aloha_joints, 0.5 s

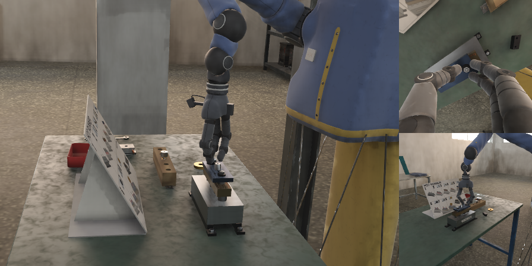R joints 119 -2 -119 107 -53 19 -25, 621 188 156, 0 1 -100, -74 -67 -1, 16, tips 0 -20 176, 15 19 178, -15 18 178. Torso joints 725. Base. Camera 1184 1356 604, -39 -88 -29, -92 39 5
[2.075, -0.027, -2.080, 1.861, -0.930, 0.337, -0.431, 0.11, 0.000, -0.020, 0.176, 0.015, 0.019, 0.178, -0.015, 0.018, 0.178, 0.725, 0.000, 0.000, 0.000]

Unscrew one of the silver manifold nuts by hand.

[1.980, 0.018, -1.969, 1.851, -1.083, 0.282, 0.538, 0.11, 0.000, -0.020, 0.176, 0.015, 0.019, 0.178, -0.015, 0.018, 0.178, 0.725, 0.000, 0.000, 0.000]
